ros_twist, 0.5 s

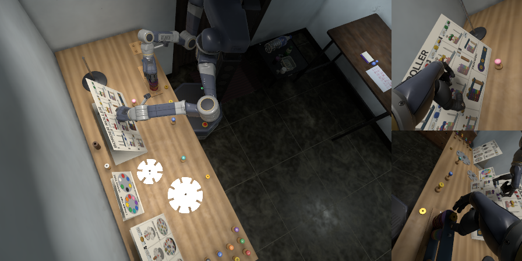R 349 143 143, 1 0 -100, -16 99 0, 31, tips 15 24 124, 24 70 125, 6 70 125, -10 40 66, -22 39 60. L 481 422 174, -1 -2 -100, -91 42 0, 28, tips 16 -17 107, 16 -77 108, 6 -43 74, -10 -40 66, -21 -39 59. Base. Camera 304 948 1393, -14 -34 -93, -99 6 13

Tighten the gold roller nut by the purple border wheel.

right_twist: {linear: {x: 0.002, y: 0.000, z: -0.013}, angular: {x: -0.01, y: 0.00, z: 0.80}}
right_gripper: {position: 0.031}
right_thumb: {thumb_x: 0.000, thumb_y: 0.000, thumb_z: 0.000}
right_index: {index_x: 0.000, index_y: 0.000, index_z: 0.000}
right_middle: {middle_x: 0.000, middle_y: 0.000, middle_z: 0.000}
right_ring: {ring_x: 0.000, ring_y: 0.000, ring_z: 0.000}
right_little: {little_x: 0.000, little_y: 0.000, little_z: 0.000}
left_twist: {linear: {x: 0.000, y: 0.000, z: 0.000}, angular: {x: 0.00, y: 0.00, z: 0.00}}
left_gripper: {position: 0.028}
left_thumb: {thumb_x: 0.000, thumb_y: 0.000, thumb_z: 0.000}
left_index: {index_x: 0.000, index_y: 0.000, index_z: 0.000}
left_middle: {middle_x: 0.000, middle_y: 0.000, middle_z: 0.000}
left_ring: {ring_x: 0.000, ring_y: 0.000, ring_z: 0.000}
left_little: {little_x: 0.000, little_y: 0.000, little_z: 0.000}
cmd_vel: {linear: {x: 0.000, y: 0.000}, angular: {z: 0.000}}
